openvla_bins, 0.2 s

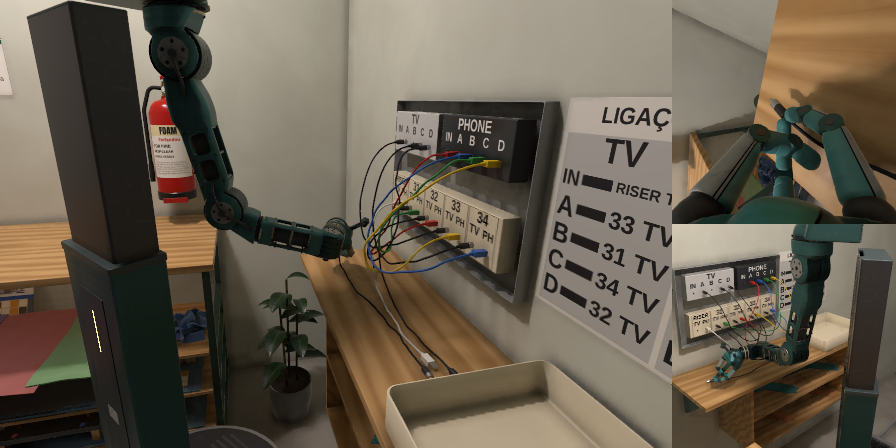R 12 83 1219, 9 42 90, -9 91 -41, 16, tips 0 29 105, 9 5 152, -7 4 151. Base. Camera 493, 1 -95 -30

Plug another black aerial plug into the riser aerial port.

128 128 128 128 128 128 1 128 128 128 128 128 128 128 128 128 128 128 128
